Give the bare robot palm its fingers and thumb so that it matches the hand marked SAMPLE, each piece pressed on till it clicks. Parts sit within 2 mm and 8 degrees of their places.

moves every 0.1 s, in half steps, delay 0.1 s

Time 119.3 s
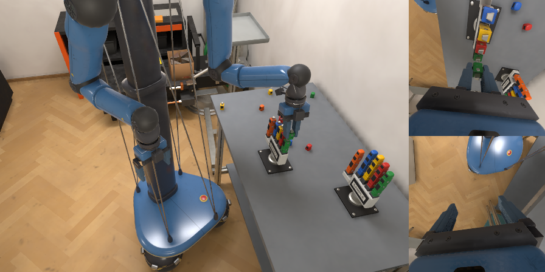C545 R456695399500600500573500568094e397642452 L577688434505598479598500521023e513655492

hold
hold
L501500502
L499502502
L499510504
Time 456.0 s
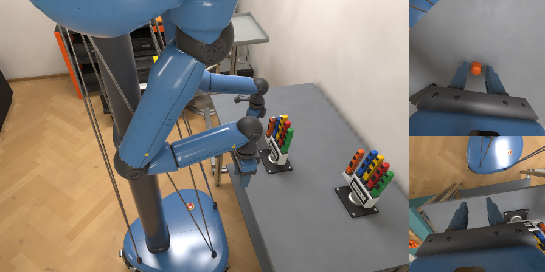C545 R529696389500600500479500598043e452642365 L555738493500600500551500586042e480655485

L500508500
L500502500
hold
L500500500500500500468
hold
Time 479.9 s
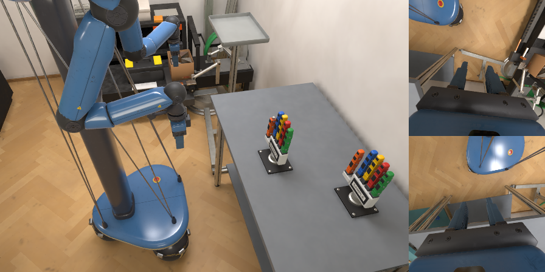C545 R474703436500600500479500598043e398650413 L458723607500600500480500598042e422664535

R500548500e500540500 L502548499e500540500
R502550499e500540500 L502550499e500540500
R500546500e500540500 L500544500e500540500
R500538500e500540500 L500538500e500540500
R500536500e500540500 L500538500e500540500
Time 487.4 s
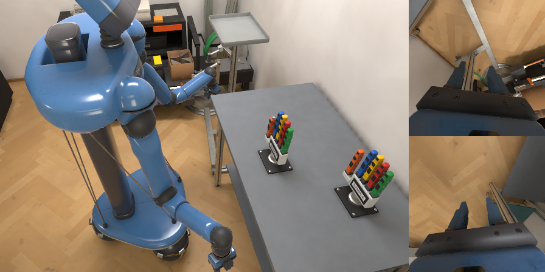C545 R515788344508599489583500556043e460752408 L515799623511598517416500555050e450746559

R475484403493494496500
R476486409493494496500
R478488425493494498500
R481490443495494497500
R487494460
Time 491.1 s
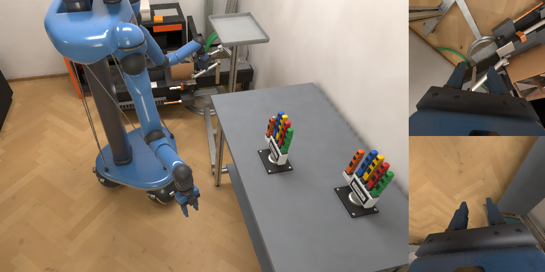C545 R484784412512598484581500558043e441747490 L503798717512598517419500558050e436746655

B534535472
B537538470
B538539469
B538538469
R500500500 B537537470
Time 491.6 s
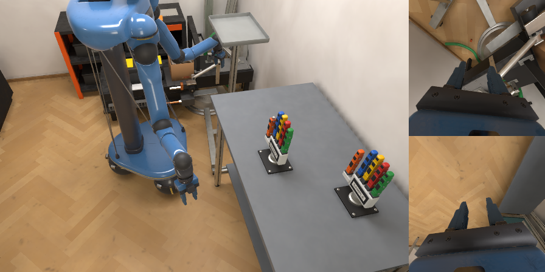C545 R482784427510598482587500549043e449747509 L536799727514598515426500567050e462746674

B533533473
B528528477
B521521483
B513514489
B505506495
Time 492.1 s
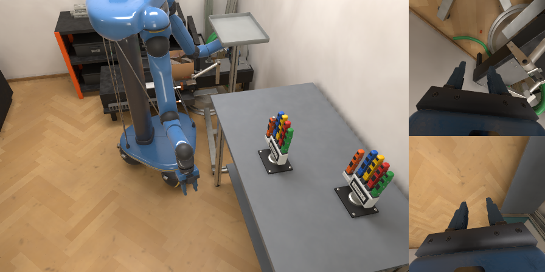C545 R483784436508598481591500542043e455747521 L560799732514598514431500573050e481746684

hold
hold
hold
hold
hold
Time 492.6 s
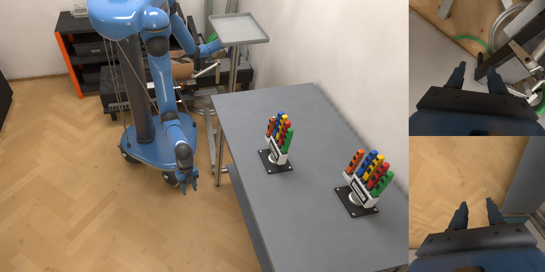C545 R482784436509598481591500542043e455747521 L560799731515598514431500573050e481746684

hold
hold
hold
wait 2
R500502500 L500502500
R500508500e500508500 L500508500e500508500
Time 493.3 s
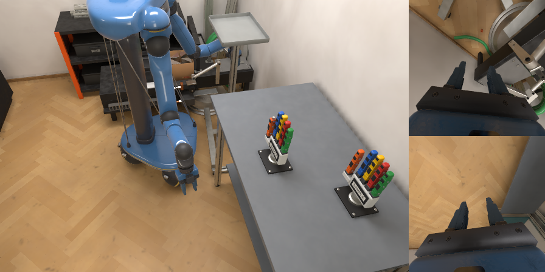C545 R482784436509598481591500542043e455747521 L560799731515598514431500573050e481746684

R500516500e500518500 L500514500e500518500
R500522500e500524500 L500520500e500524500
R500526500e500528500 L500526500e500528500
R500532500e500534500 L500534500e500534500
R500538500e500540500 L500540500e500540500
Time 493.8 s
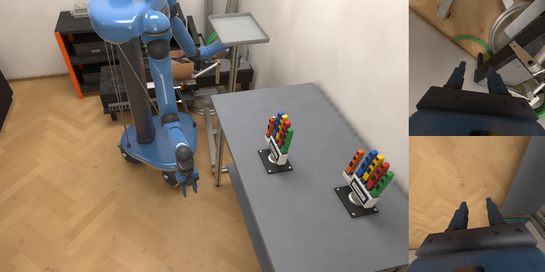C545 R482790436509598481591500542043e455754521 L560805731515598514431500573050e481753684

R500544500e500542500 L500544500e500542500
R500548500e499542502 L500548500e500542500
R500548500e499542502 L500548500e500540500
R500544500e501540502 L500544500e500540500
R500540500e500540500 L500540500e500540500
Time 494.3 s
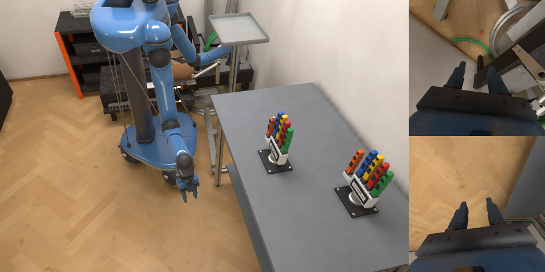C545 R482803436509598481591500542043e455766521 L560818731515598514431500573050e481765684

R498538501e500540500 L500538500e500540500
R498538501e500540500 L500538500e500540500
R500540500e500540500 L500538500e500540500
R500542500e500540500 L500540500e500540500
R500538500e500540500 L500540500e500540500
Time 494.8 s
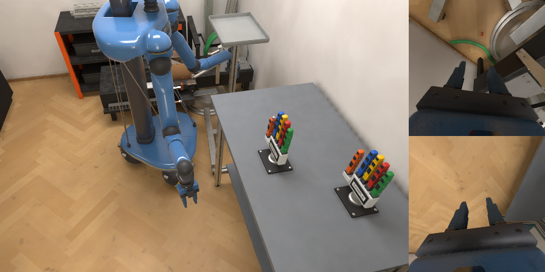C545 R482815436509598481591500542043e455777522 L560829731515598514431500573050e481776684

R500540500e500540500 L500540500e500540500
R500538500e500540500 L498538501e500540500
R500536500e500540500 L498538501e500540500
R500536500e500540500 L500538500e500540500
R500542500e500540500 L500540500e500540500
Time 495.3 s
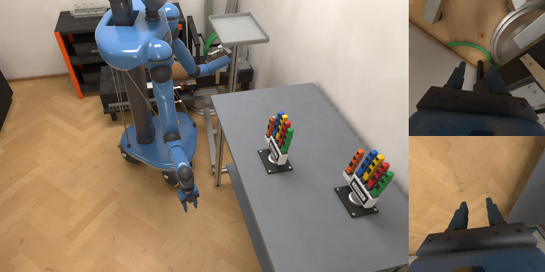C545 R482826436509598481591500542043e455788521 L559840731515598514431500573050e481787684

R500542500e500540500 L500540500e500540500
R500538500e500540500 L500538500e500540500
R500536500e500540500 L500538500e500540500
R500538500e500540500 L500538500e500540500
R500542500e500540500 L500542500e500540500
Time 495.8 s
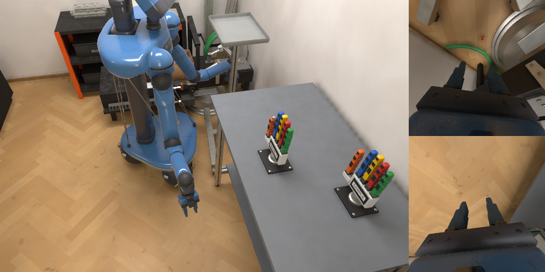C545 R482837436509598481591500542043e455799521 L560851731515598514431500573050e481798684

R500540500e500540500 L500540500e500540500
R500538500e500540500 L500538500e500540500
R500538500e500540500 L500536500e500540500
R500540500e500540500 L500540500e500540500
R500538500e500540500 L500540500e500540500
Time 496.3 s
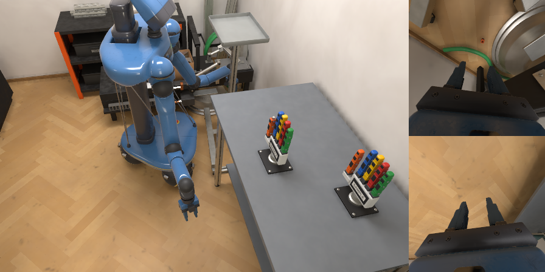C545 R482848436509598481591500542043e455811521 L560862731515598514431500573050e481810684

R500540500e500540500 L500540500e500540500
R500540500e500540500 L500540500e500540500
R500542500e500540500 L500540500e500540500
R500540500e500540500 L500540500e500540500
R500538500e500540500 L500538500e500540500
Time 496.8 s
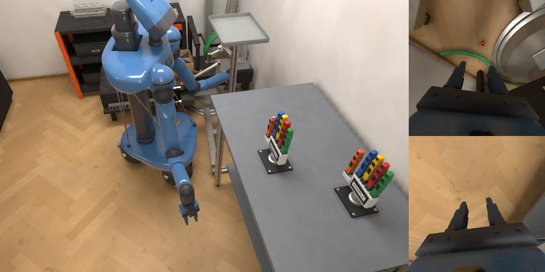C545 R482860436509598481591500542043e455822521 L560874731515598514431500573050e481821684

R500536500e500540500 L500538500e500540500
R500538500e500540500 L500538500e500540500
R500540500e500540500 L500538500e500540500
R500540500e500540500 L500540500e500540500
R500540500e500540500 L500540500e500540500
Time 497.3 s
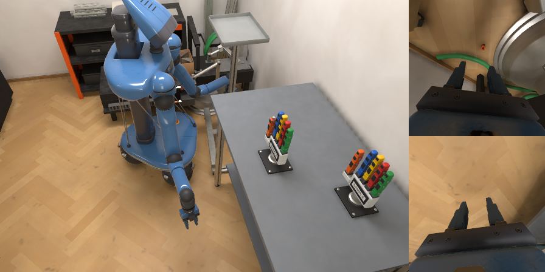C545 R482870436509598481591500542043e455833521 L560885731515598514431500573050e481832684

R500538500e500540500 L500538500e500540500
R498538501e500540500 L500538500e500540500
R500534500e500540500 L500536500e500540500
R500530500e499540498 L500530500e500540500
R500524500e501532498 L500522500e500534500
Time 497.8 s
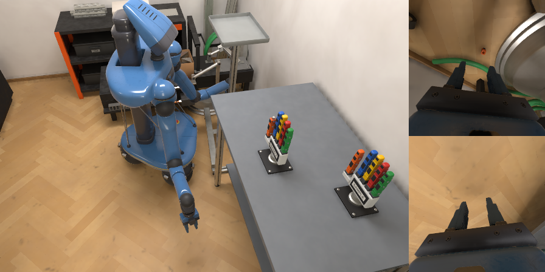C545 R482881436509598481591500542043e455844521 L560895731515598514431500573050e481843684

R500518500e500522500 L500516500e500522500
R500510500e500510500 L500510500e500510500
L500506500
hold
hold
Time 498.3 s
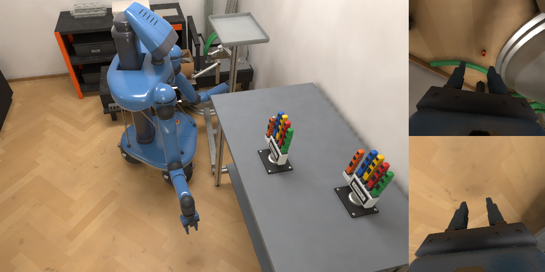C545 R482884436509598481591500542043e455847521 L560898731515598514431500573050e481846684

hold
L501504504501500498494
L500510508503502497500
L501516512507504494500
L503522518508504490500
L504532524511504487500
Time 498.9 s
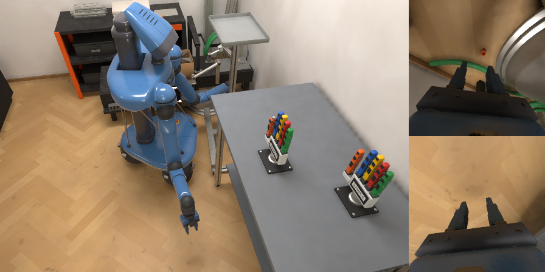C545 R482884436509598481591500542043e455847521 L560901734519597517433500574044e479847684

L505540528513506486500
L505546528514506484500
L506550530514506482500
L505554526512506484500
L504554522511504487500
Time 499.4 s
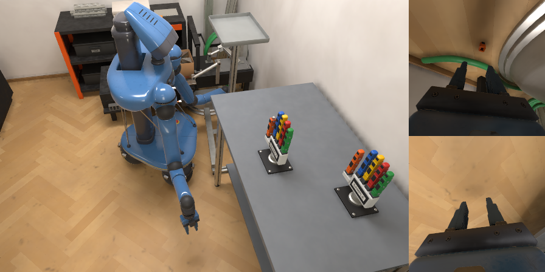C545 R482884436509598481591500542043e455847521 L561914741533590527437500578044e475849683

L504550514508504492500
L502542508505502495500
L501530504
L501520502
L500508500
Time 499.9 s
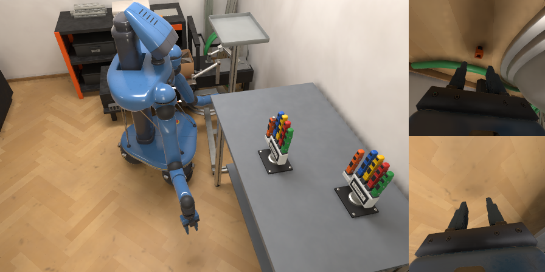C545 R482884436509598481591500542043e455847521 L562925744539587531438500579044e476848684

hold
L500500500
hold
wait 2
L495518497503502495500
L490536494506504492500
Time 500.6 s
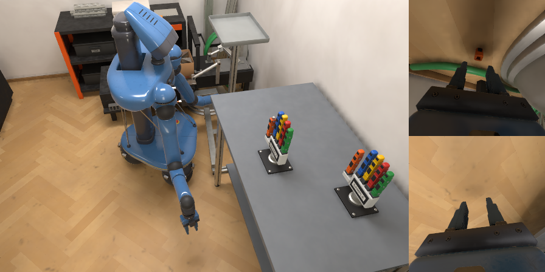C545 R482884436509598481591500542043e455847521 L562926744540586531439500579044e476848684

L493540496506504492500
L500534500506502490500
L501528502
L498522501501500498490
L500514500
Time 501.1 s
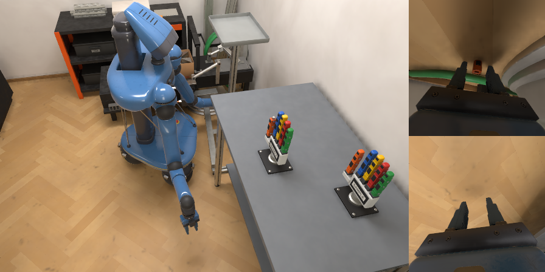C545 R482884436509598481591500542043e455847521 L561936744546582534440500580044e477848685

L500510500
hold
hold
L500500500501500502466
hold
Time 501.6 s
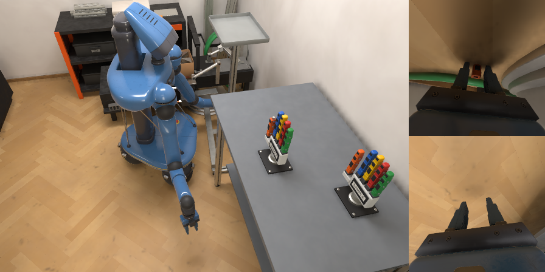C545 R482884436509598481591500542043e455847521 L561938744546582534440500580028e478847686

hold
hold
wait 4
L500494500
L499486498
L499474498498500501500
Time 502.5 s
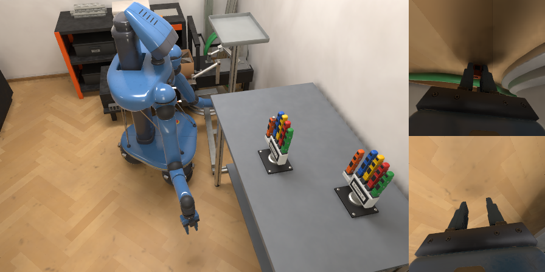C545 R482884436509598481591500542043e455847521 L561936743546582534440500580019e477848685

L499466498497500503500
L499456496495500505500
L500450492494500508500
L499444488494500510500
L498444486493500512500
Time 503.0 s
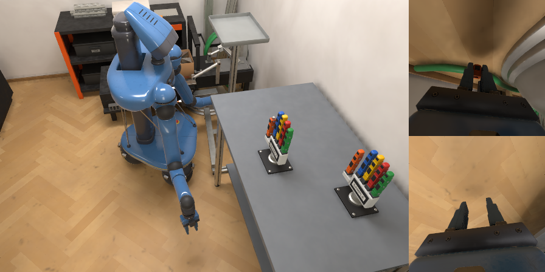C545 R482884436509598481591500542043e455847521 L561924741541586530440500580019e473850682

L498444484491500513500
L497444482491500513500
L497448480489500513500
L499448480489500513500
L499450480489500513500
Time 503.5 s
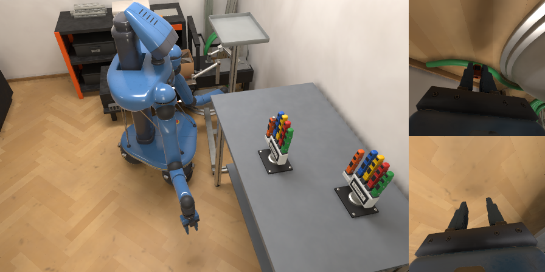C545 R482884436509598481591500542043e455847521 L560909736530593522440500580019e474849681

L497456480489500513500
L497464482491500513500
L500470485494500510500
L499480490496500507500
L498486494497500505500
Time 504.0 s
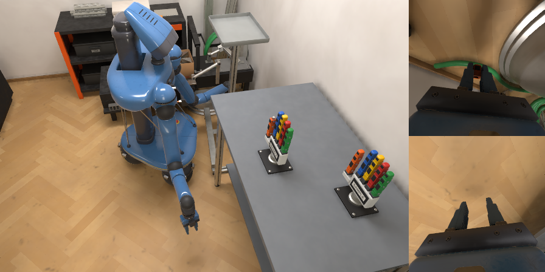C545 R482884436509598481591500542043e455847521 L559899732520597516440499580019e478848683

L499492496
L501498498498500501500
hold
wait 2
R500498500 L500498500
R500494500 L500494500
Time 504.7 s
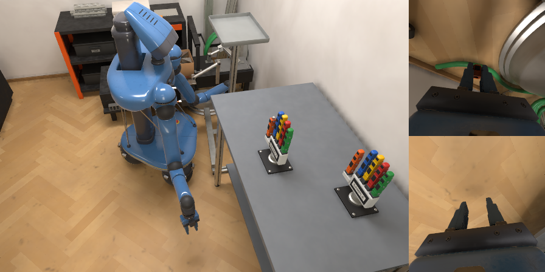C545 R482884436509598481591500542043e455847521 L559898731519597514440500580019e479848683

R500486500e500488500 L500486500e498488501
R500480500e500478500 L500480500e498478501
R500474500e501472502 L500474500e498472501
R500470500e500468500 L500470500e498468501
R500464500e500462500 L500464500e500462500
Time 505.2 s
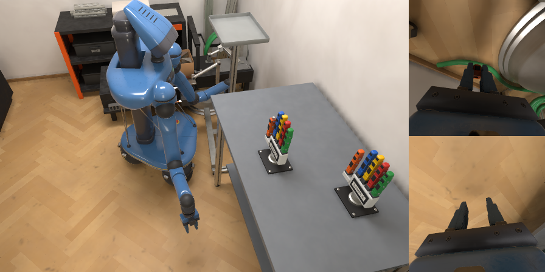C545 R482879436509598481591500542043e455841521 L559893731519597514440500580019e479842683

R500458500e500460500 L500458500e500460500
R500452500e499460498 L500452500e500460500
R500452500e501460498 L500450500e500460500
R500456500e500460500 L501454502e500460500
R500456500e500460500 L500458500e500460500
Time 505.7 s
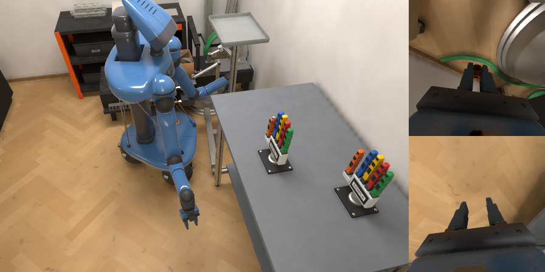C545 R482867436509598481591500542043e455830521 L559881731519597514440500580019e479830683

R500458500e500460500 L500460500e499460498
R500460500e500460500 L500462500e498460499
R500460500e500460500 L500460500e498460501
R500462500e500460500 L500462500e498460499
R500460500e500460500 L500460500e498460499
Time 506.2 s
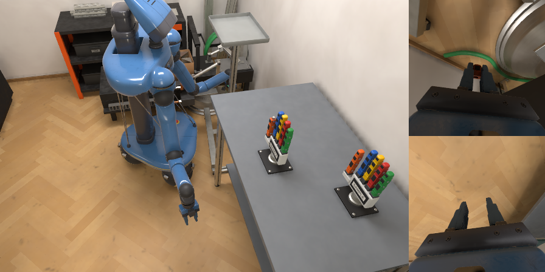C545 R482855436509598481591500542043e455819521 L559869731519597514440500580019e479819683

R500458500e500460500 L500458500e500460500
R500460500e500460500 L500458500e500460500
R500462500e500460500 L500462500e498460499
R500458500e500460500 L500460500e498460499
R500458500e500460500 L500458500e498460501
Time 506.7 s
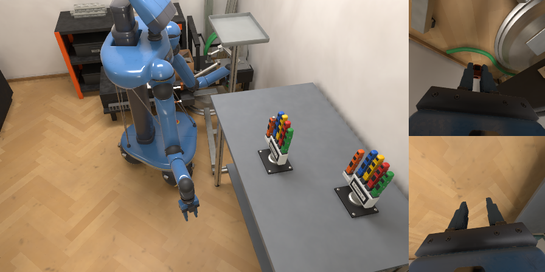C545 R482844436509598481591500542043e455807521 L559858731519597514440500580019e479808683

R500460500e500460500 L500460500e500460500
R500462500e500460500 L500460500e498460501
R500462500e500460500 L500460500e498460499
R500458500e500460500 L500458500e498460501
R500458500e500460500 L500460500e500460500
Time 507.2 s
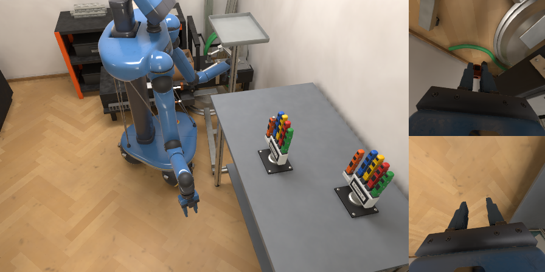C545 R482833436509598481591500542043e455796521 L559847731519597514440500580019e479797683

R500460500e500460500 L500460500e500460500
R500462500e500460500 L500462500e498460499
R500458500e500460500 L500458500e498460501
R500458500e500460500 L498458501e498460501
R500462500e500460500 L500462500e498460501
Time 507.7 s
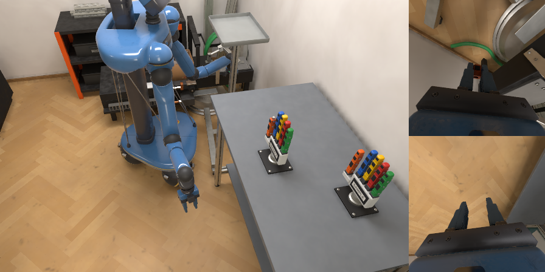C545 R482821436509598481591500542043e455785521 L559836731519597514440500580019e479786683

R500460500e500460500 L500460500e500460500
R500460500e500460500 L500460500e500460500
R500460500e500460500 L500460500e500460500
R498460501e500460500 L500460500e500460500
R498460501e500460500 L500460500e500460500
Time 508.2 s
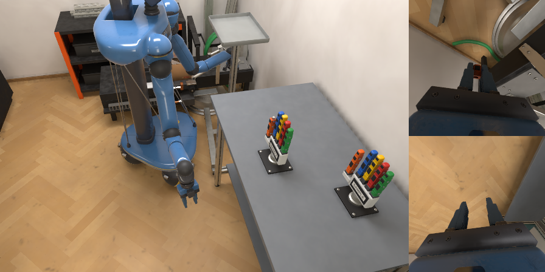C545 R482810436509598481591500542043e455774521 L559825731519597514440500580019e479774683

R500458500e500460500 L500458500e500460500
R500460500e500460500 L500458500e500460500
R500460500e500460500 L500460500e500460500
R500460500e500460500 L500462500e500460500
R500460500e500460500 L500460500e500460500
